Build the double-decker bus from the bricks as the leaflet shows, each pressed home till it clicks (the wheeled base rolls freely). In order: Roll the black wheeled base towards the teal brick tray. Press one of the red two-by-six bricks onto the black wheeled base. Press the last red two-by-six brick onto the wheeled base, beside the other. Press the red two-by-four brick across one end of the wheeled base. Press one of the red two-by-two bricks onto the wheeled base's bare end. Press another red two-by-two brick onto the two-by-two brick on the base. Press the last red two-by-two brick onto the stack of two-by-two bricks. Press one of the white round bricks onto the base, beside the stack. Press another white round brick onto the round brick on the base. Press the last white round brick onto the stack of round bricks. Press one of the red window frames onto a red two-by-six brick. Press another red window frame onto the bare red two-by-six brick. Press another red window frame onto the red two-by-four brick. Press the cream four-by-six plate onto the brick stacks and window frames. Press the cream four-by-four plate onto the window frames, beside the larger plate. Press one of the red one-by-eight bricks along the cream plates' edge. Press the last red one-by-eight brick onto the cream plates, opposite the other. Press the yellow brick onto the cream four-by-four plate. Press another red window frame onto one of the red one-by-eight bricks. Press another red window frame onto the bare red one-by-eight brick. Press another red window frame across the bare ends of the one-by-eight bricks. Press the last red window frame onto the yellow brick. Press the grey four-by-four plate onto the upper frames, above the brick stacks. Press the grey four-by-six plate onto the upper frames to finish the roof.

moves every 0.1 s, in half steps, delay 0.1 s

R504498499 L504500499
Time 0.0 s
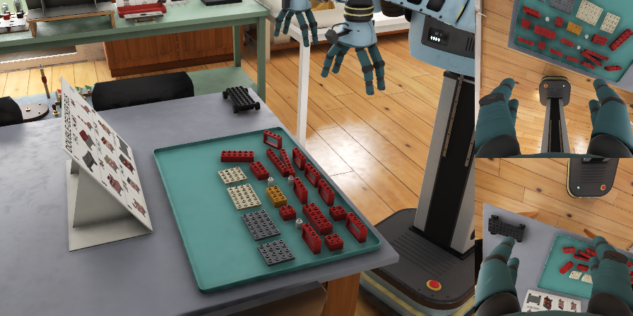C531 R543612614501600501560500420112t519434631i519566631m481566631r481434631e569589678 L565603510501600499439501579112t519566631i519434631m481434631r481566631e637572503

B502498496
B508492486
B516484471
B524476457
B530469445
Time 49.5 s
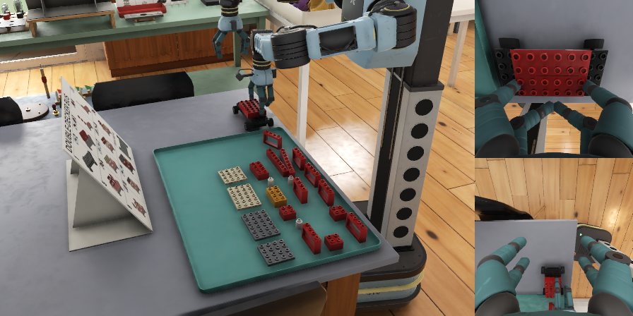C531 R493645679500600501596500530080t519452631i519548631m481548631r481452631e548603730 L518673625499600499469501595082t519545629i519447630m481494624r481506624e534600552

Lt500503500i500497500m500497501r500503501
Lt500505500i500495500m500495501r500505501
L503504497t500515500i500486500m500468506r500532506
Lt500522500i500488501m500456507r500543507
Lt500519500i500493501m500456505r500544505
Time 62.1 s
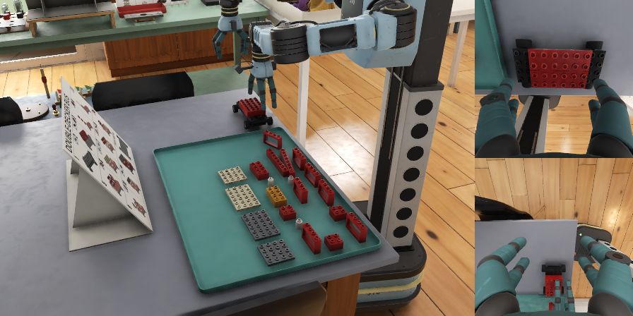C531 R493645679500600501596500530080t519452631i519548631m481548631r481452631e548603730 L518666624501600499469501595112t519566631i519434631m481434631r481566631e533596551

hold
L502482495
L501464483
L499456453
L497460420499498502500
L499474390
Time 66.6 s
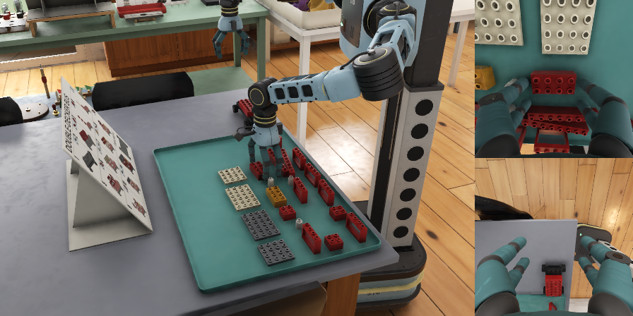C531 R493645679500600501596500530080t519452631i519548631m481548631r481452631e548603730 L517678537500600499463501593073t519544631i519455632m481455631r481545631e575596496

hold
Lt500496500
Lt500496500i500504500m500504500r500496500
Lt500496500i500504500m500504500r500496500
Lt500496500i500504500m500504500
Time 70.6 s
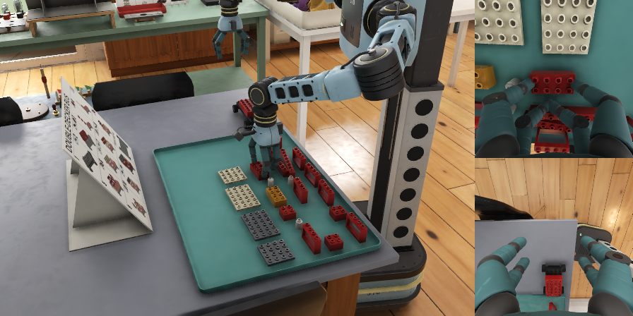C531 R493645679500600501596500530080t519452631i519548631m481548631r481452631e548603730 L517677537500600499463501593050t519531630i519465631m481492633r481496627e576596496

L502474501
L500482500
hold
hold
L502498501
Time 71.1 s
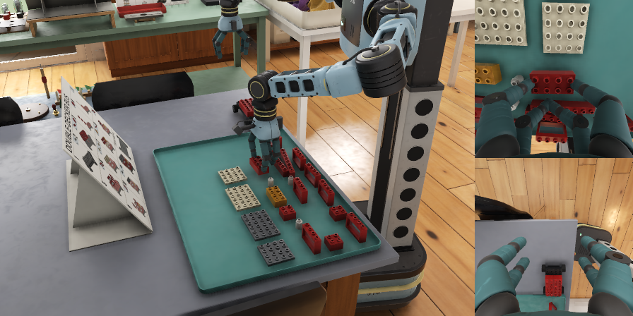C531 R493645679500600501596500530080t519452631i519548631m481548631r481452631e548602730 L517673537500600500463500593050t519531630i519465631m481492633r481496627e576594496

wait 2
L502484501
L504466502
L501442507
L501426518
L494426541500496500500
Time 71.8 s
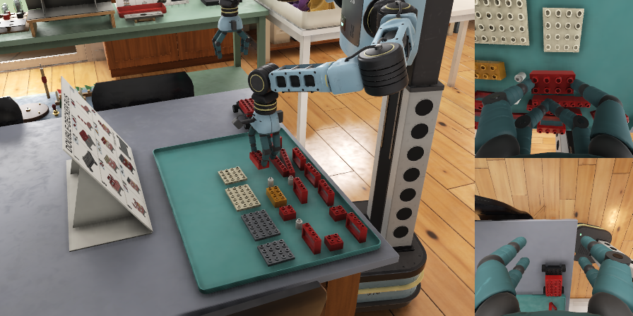C531 R493645679500600501596500530080t519452631i519548631m481548631r481452631e548602730 L517668538500600499463500593050t519531630i519465631m481492633r481496627e577593495

L493440565500492500500
L488458585500480500500e440486526
L488474594498470499500
L488486600500460500500
L488492600500456500500
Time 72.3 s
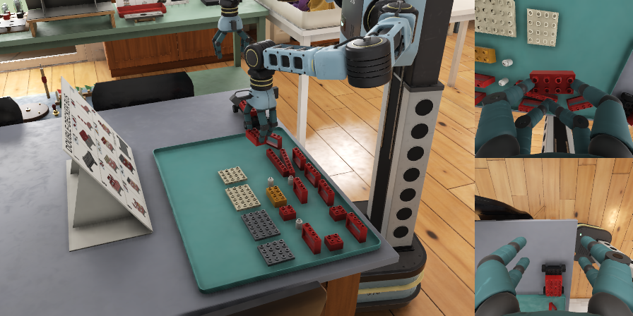C531 R493645679500600501596500530080t519452631i519548631m481548631r481452631e548602730 L515658552500600499453501588050t519531630i519465631m481492633r481496627e570590498

L488496600500454500500
L488496600500454500500e426498557
L490498601502454501500
L490498601502454501500
L490498601502454501500
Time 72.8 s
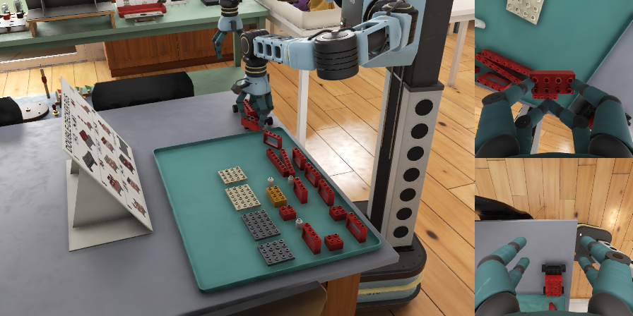C531 R493645679500600501596500530080t519452631i519548631m481548631r481452631e548602730 L512657573501600498427502569050t519531630i519465631m481492633r481496627e555590509

L490498601502454501500
L490496601502454501500
L489496598502454501500
L489496598500454500500e452500582
L490498599500454500500
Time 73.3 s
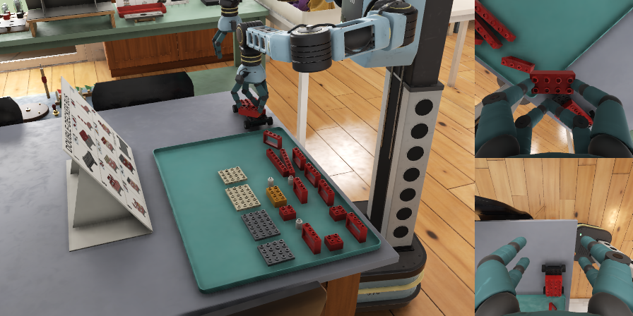C531 R493645679500600501596500530080t519452631i519548631m481548631r481452631e548602730 L509657593501600499409501542050t519531630i519465631m481492633r481496627e543591523

L490498599500454500500
L490498599501454503500
L490498599501454503500
L491498597501456503500
L491498597502456501500
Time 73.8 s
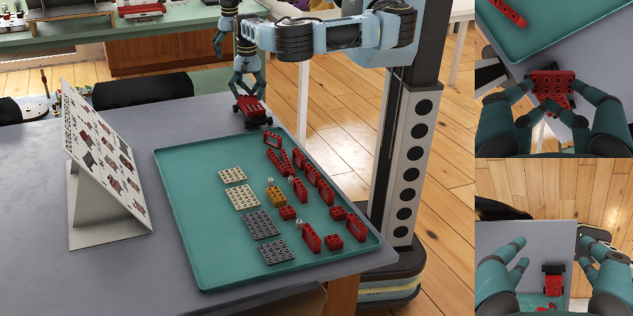C531 R493645679500600501596500530080t519452631i519548631m481548631r481452631e548602730 L506657613502600499401502511050t519531630i519465631m481492633r481496627e535591541

L489500596502454501500
L489504596502454501500
L489508596501456503500
L489518596501464503500
L490526590501472503500
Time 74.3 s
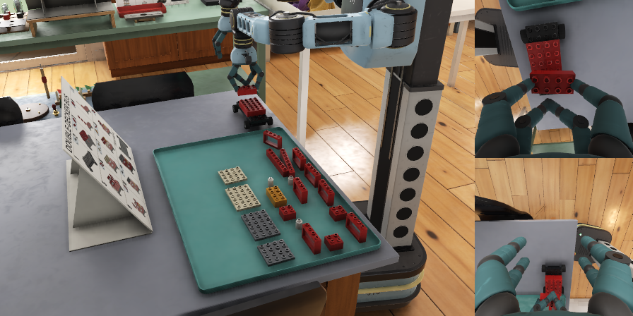C531 R493645679500600501596500530080t519452631i519548631m481548631r481452631e548602730 L504657633502600499402502479050t519531630i519465631m481492633r481496627e533593561

L493540569
L497546545
L499546522
L501538507
L500524500
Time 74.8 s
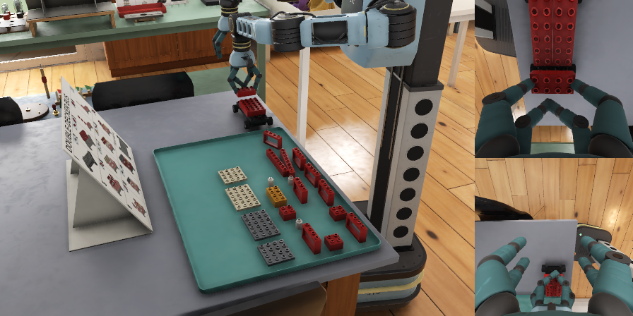C531 R493645679500600501596500530080t519452631i519548631m481548631r481452631e548602730 L502665645502600499405502470050t519531630i519465631m481492633r481496627e535597577

hold
hold
hold
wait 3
L504498495500498500500
hold
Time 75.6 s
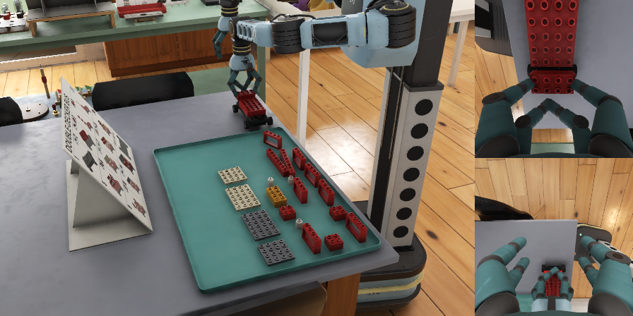C531 R493645679500600501596500530080t519452631i519548631m481548631r481452631e548602730 L502668645501600500405501470050t519531630i519465631m481492633r481496627e535599577

hold
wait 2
L502500496
L502504495
L505510494
L506512492502502501500
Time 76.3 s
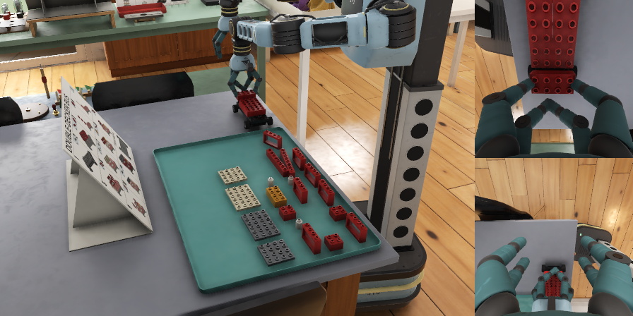C531 R493645679500600501596500530080t519452631i519548631m481548631r481452631e548602730 L502668645502600500405501469050t519531630i519465631m481492633r481496627e535599577

L504510491
L503508493
L502506495
L503504497
L503504499
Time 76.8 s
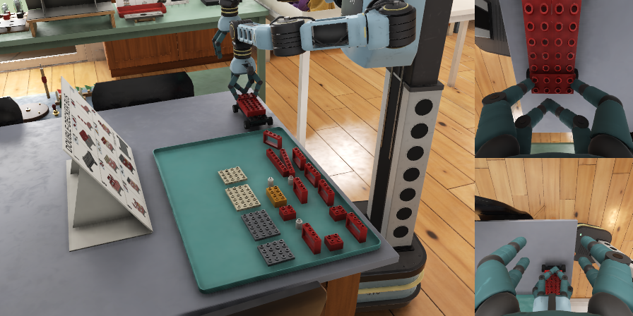C531 R493645679500600501596500530080t519452631i519548631m481548631r481452631e548602730 L503670644501600500405501470050t519531630i519465631m481492633r481496627e535600575

hold
L503504499
hold
L503506497500500500500
L502508496
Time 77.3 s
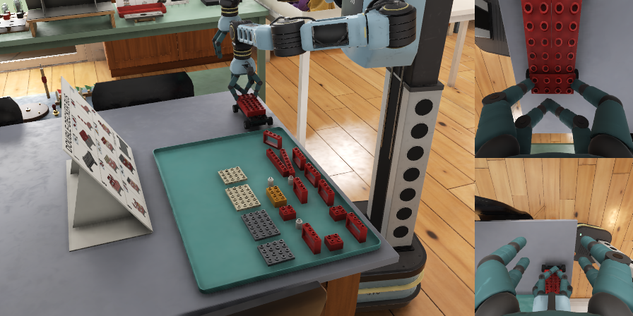C531 R493645679500600501596500530080t519452631i519548631m481548631r481452631e548602730 L503671644502600500405502470050t519531630i519465631m481492633r481496627e535600575

L501498498
L503498499
hold
hold
hold
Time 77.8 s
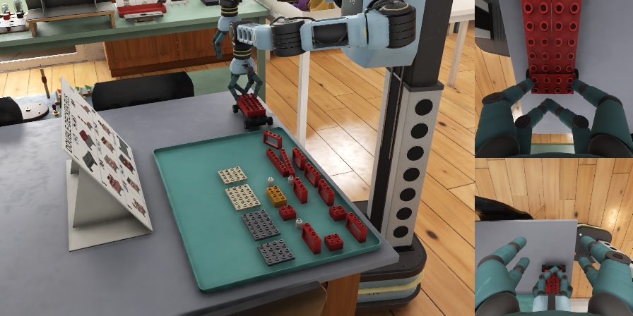C531 R493645679500600501596500530080t519452631i519548631m481548631r481452631e548603730 L503671644502600500405502470050t519531630i519465631m481492633r481496627e535600575

hold
hold
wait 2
L504500500
L504502500
L505504498501500498500
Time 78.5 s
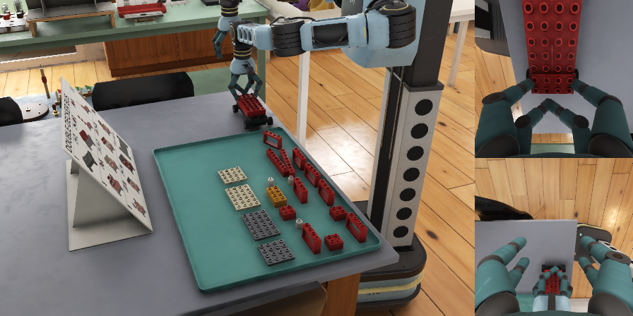C531 R493645679500600501596500530080t519452631i519548631m481548631r481452631e548602730 L503670644502600500405502470050t519531630i519465631m481492633r481496627e535600575

L503504497
L503504497
L503506499500500500500
L503508499
L503498499
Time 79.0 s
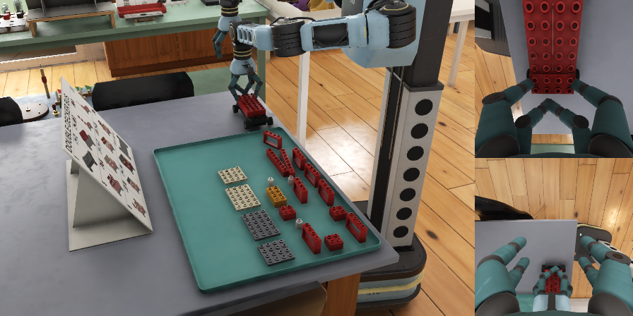C531 R493645679500600501596500530080t519452631i519548631m481548631r481452631e548602730 L503671644502600500405502470050t519531630i519465631m481492633r481496627e535600575

hold
hold
hold
hold
hold
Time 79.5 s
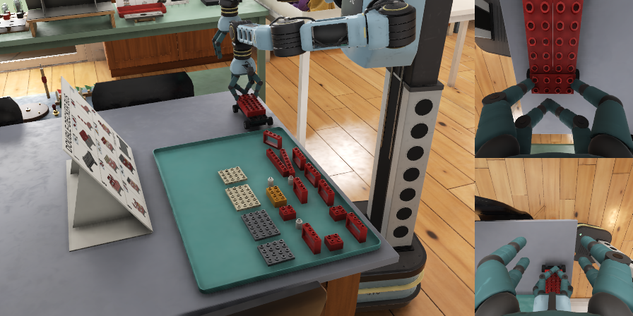C531 R493645679500600501596500530080t519452631i519548631m481548631r481452631e548603730 L503671644502600500405502470050t519531630i519465631m481492633r481496627e535600575

hold
L503502499
L503506499
L503512497
L503516497
L503518497
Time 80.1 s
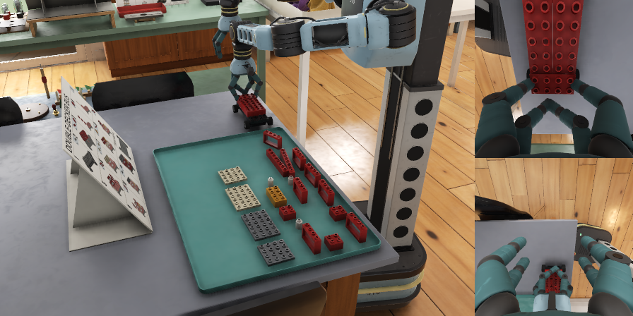C531 R493645679500600501596500530080t519452631i519548631m481548631r481452631e548602730 L503671644502600500405502470050t519531630i519465631m481492633r481496627e535601576

L503518499
L503518499
L501520498
hold
hold
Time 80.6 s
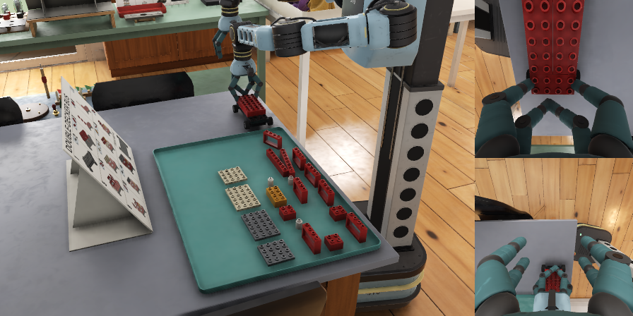C531 R493645679500600501596500530080t519452631i519548631m481548631r481452631e548603730 L503672644502600499405502470050t519531629i519465631m481492633r481496627e536601576

L503518497
hold
hold
L501520498
hold
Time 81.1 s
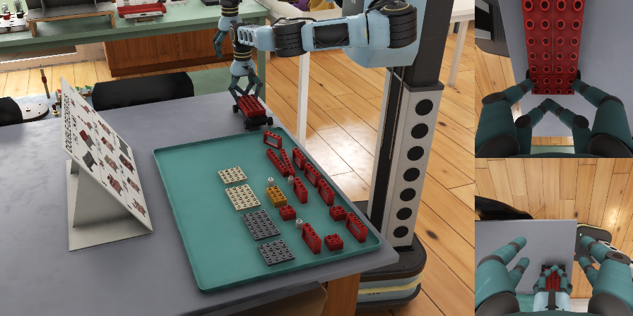C531 R493645679500600501596500530080t519452631i519548631m481548631r481452631e548603730 L503672644502600499405502470050t519532629i519465631m481492633r481496627e536601577

hold
hold
L501504498502500501500
L501506498
L503506499
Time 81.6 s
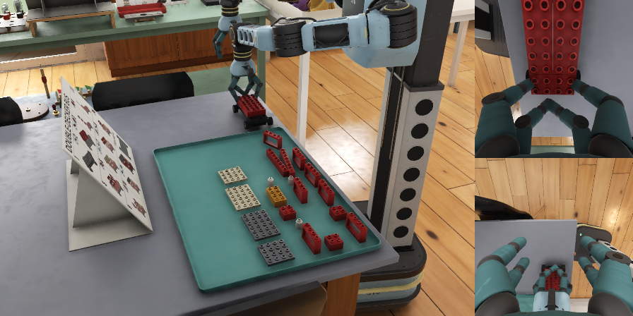C531 R493645679500600501596500529080t519452631i519548631m481548631r481452631e548603730 L503672644503600499405502470050t519531629i519465630m481492633r481496627e536601577

L503502497t500480495i500532491m500531480r500479485
Lt500493499i500511499m500511495r500493496
Lt500501500i500499500m500499500r500501500
Lt500503500i500497500m500497500r500503500
Lt500504500i500495500m500496499r500505500
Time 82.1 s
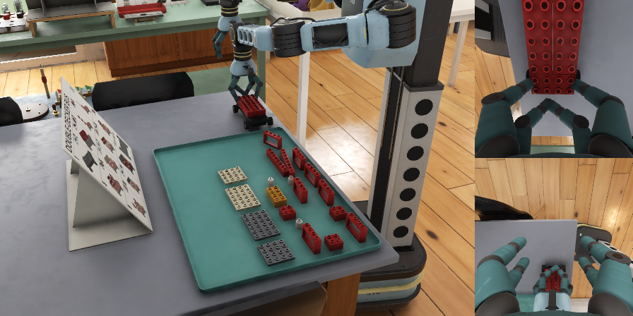C531 R493645679500600501596500530080t519452631i519548631m481548631r481452631e548603730 L503672644502600499405502470052t519533629i519464631m481490633r481496627e535601576

Lt500517501i500483500m500476498r500531504
Lt500526501i500474500m500465499r500544506
Lt500521501i500482500m500465498r500544503
Lt500506500i500494500r500531500
Lt500495500i500505500m500489498
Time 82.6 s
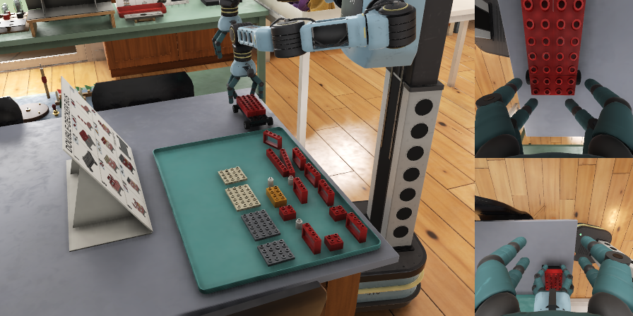C531 R493645679500600501596500529080t519452631i519548631m481548631r481452631e548602730 L503672644502600500405502470098t519557631i519442631m481460633r481533633e535601576

Lt500492500i500509500m500496499
hold
hold
Lr500501500
hold
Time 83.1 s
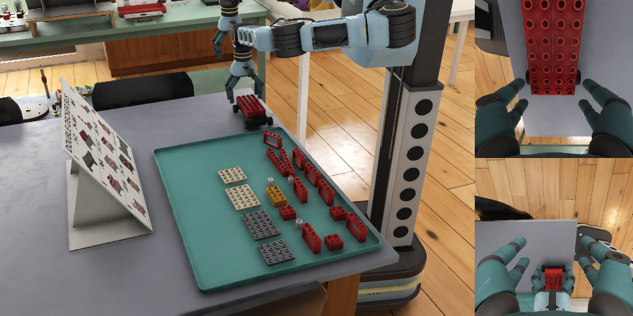C531 R493645679500600501596500530080t519452631i519548631m481548631r481452631e548602730 L503672644502600500405502470084t519550631i519450631m481450631r481549631e535601576

hold
L503476499
L504454495
L507426479
L512418453
L517430418500502500500
L522454389500506500500
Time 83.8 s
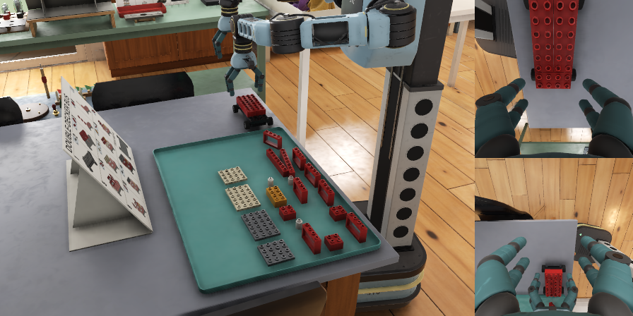C531 R493645679500600501596500530080t519452631i519548631m481548631r481452631e548602730 L504663641502600500405502470084t519550631i519450631m481450631r481550631e534596571

L527476372501518498500
L530490366499530497500
L531498365499540497500
L531504363499544497500t500493500i500506500m500506500r500495500
L530506360499544497500t500487500i500512500m500512500r500489500
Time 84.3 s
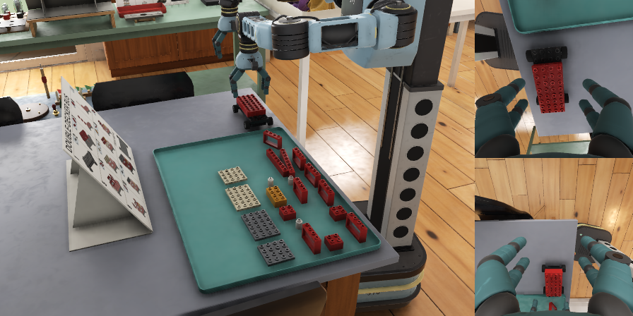C531 R493645679500600501596500530080t519452631i519548631m481548631r481452631e548602730 L508657618501600501401501483084t519550631i519450631m481450631r481550631e534592545

L529506357498544499500t500487500i500512500m500512500r500489500
L529506357498544499500t500488500i500512500m500512500r500489500
L529504357498544499500t500488500i500512500m500512500r500489500
L529502359499546497500t500495500i500511500m500511500r500488500
L528500361498546499500t500495500i500505500m500505500r500495500
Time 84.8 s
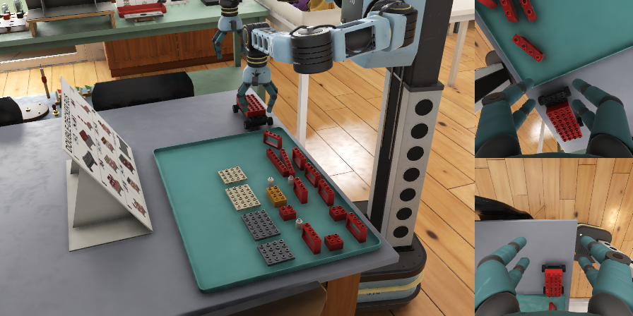C531 R493645679500600501596500530080t519452631i519548631m481548631r481452631e548602730 L514658590501600500401501514052t519533631i519465631m481464631r481536631e545591520

L529502364498546499500i500504500m500505500r500495500
L529504364498544499500t500493499i500509498m500508498r500492498
L531504365498544499500t500499500i500502500m500501500r500498500
L530502362498544499500t500493499i500511498m500511498r500488498
L529502364500546500500t500502501i500498501m500498501r500501501
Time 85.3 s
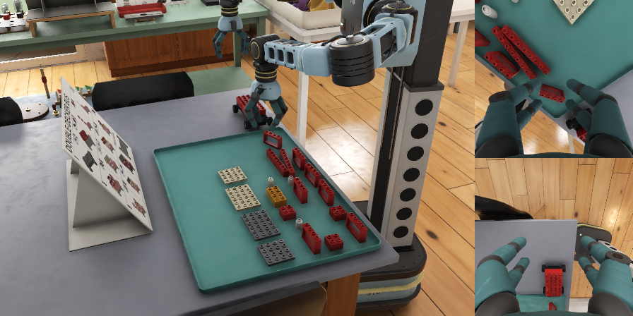C531 R493645679500600501596500530080t519452631i519548631m481548631r481452631e548602730 L519659562501600500410501544035t519526631i519475630m481474630r481526631e564591502

L527502363500546500500r500502500
L527504363498544499500i500495501
L530504362498544499500r500503500
L530504362498544499500
L529504364498544499500
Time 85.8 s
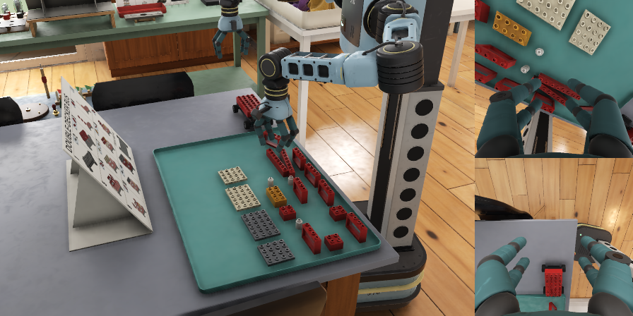C531 R493645679500600501596500529080t519452631i519548631m481548631r481452631e548602730 L525659535501600500428501569038t519527631i519473631m481473631r481527631e587591492

L531502365498544499500
L530500366500544500500
L530502366500544500500
L529506368499544502500
L526518384497534501500
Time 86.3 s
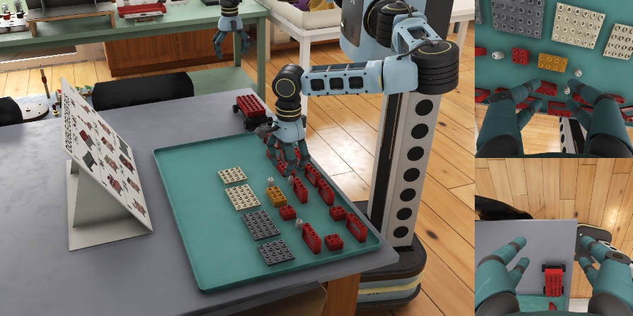C531 R493645679500600501596500530080t519452631i519548631m481548631r481452631e548602730 L530660507501600500452500588038t519527631i519473631m481473631r481527631e603591491

L521530406497522501500
L514538440
L508538468
L503528488
hold
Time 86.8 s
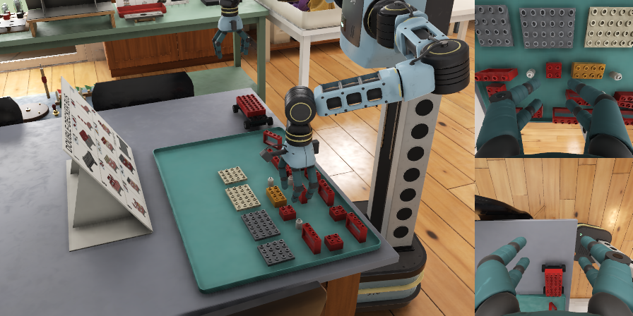C531 R493645679500600501596500529080t519452631i519548631m481548631r481452631e548603730 L534666489501600500467500594038t519528631i519473631m481473631r481527631e607591491

L502504501
hold
hold
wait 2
L502498505
hold
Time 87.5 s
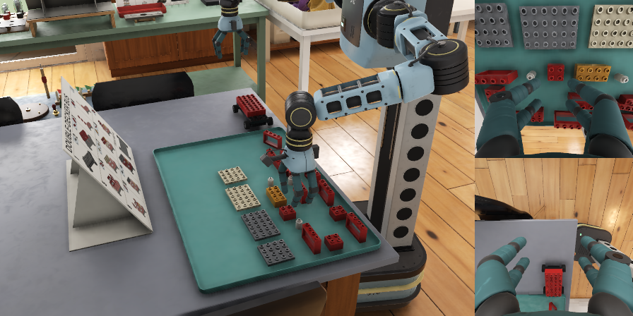C531 R493645679500600501596500530080t519452631i519548631m481548631r481452631e548602730 L534667489500600499467501594038t519528631i519473631m481473631r481527631e607591491

hold
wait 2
L499506502
L497514501500502500500
L496524500
L496532500
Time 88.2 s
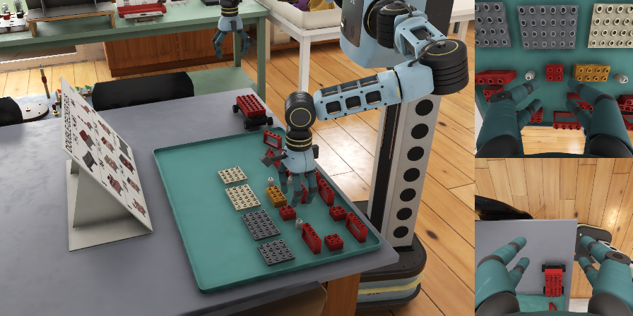C531 R493645679500600501596500530080t519452631i519548631m481548631r481452631e548602730 L534668489501600499467501594038t519528631i519473631m481473631r481527631e606591491

L497536503
L501538503
L502536501
L502532501
L502524501
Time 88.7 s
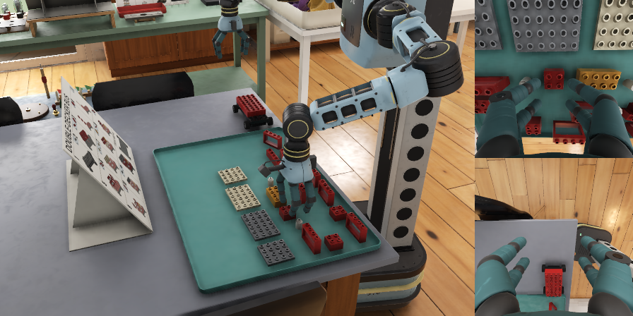C531 R493645679500600501596500530080t519452631i519548631m481548631r481452631e548602730 L533676489501600500467501595038t519528631i519473631m481473631r481527631e603592491

L500514500
hold
L502502501
hold
Lt500494500i500505500m500505500r500495500
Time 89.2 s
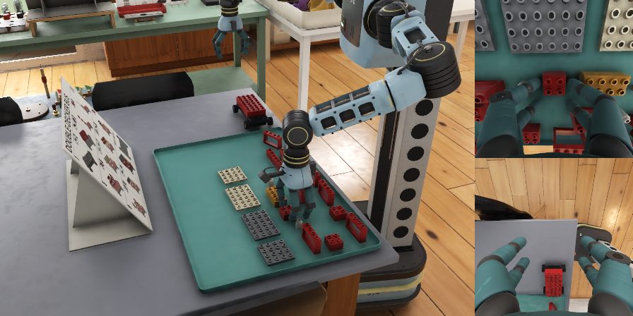C531 R493645679500600501596500530080t519452631i519548631m481548631r481452631e548602730 L533679489501600499467501595038t519528631i519473631m481473631r481527631e602592491

hold
Lt500494500i500505500m500505500
Lt500494500i500505500m500506500r500495500
Lt500494500i500505500m500505500
Lt500494500i500506500m500505500r500496501
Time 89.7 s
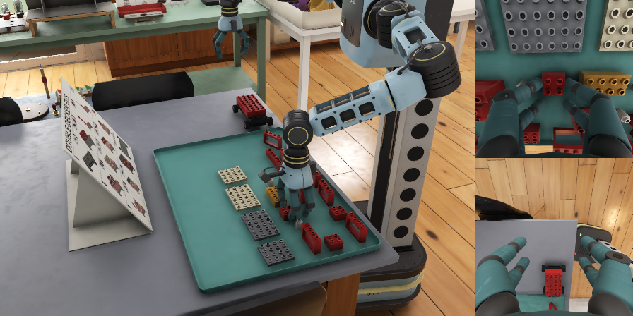C531 R493645679500600501596500530080t519452631i519548631m481548631r481452631e548602730 L533679489500600499468501595026t519521632i519478631m481479631r481521631e602592491

Lt500493499i500506499m500505499r500496500
Lt500493499i500507499m500505500r500495500
Lt500498499i500502499m500505500r500494500
Lm500504500r500495500
Lm500505500r500495500
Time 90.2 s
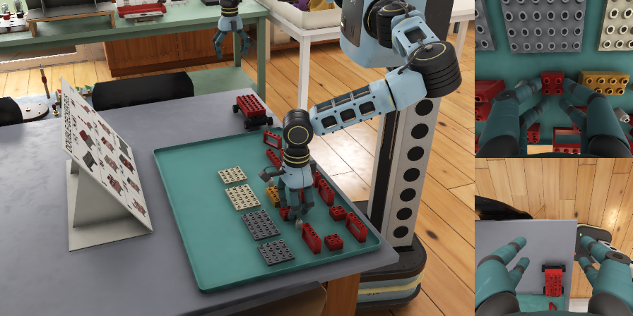C531 R493645679500600501596500529080t519452631i519548631m481548631r481452631e548603730 L533679489500600499468501595024t519518632i519478632m481486631r481515631e602592491

Li500502499m500505500r500495500
Lm500505500r500495500
Lt500499500i500501500m500505500r500495500
Li500501500m500505500r500495500
Lt500496499i500505499m500504499r500496499
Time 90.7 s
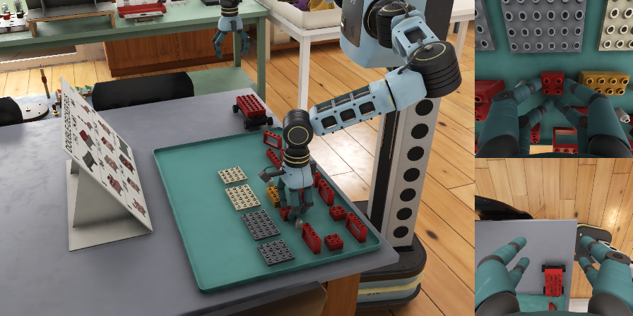C531 R493645679500600501596500530080t519452631i519548631m481548631r481452631e548603730 L533679489500600499468501595026t519519632i519477631m481492631r481508631e602592491

Lt500494500i500506500m500503500r500496500
Lt500493500
Lt500498499i500502499m500502499r500498499
Lt500490496i500514495m500513494r500487494
Lt500484493i500525491m500522488r500478488
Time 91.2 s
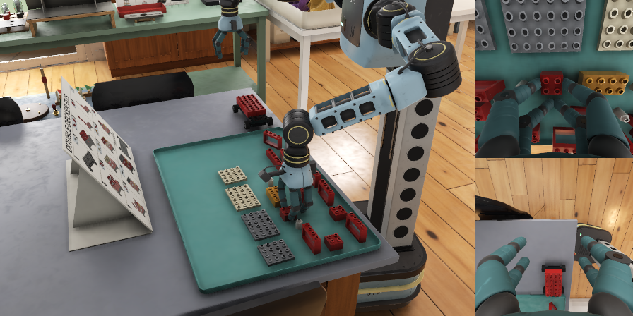C531 R493645679500600501596500529080t519452631i519548631m481548631r481452631e548603730 L533679489500600499468501595024t519517632i519477632m481494632r481507632e602592491

Lt500480491i500530487m500527484r500473484
hold
hold
L500484500t500482492r500473483
L500464500m500520487r500470481
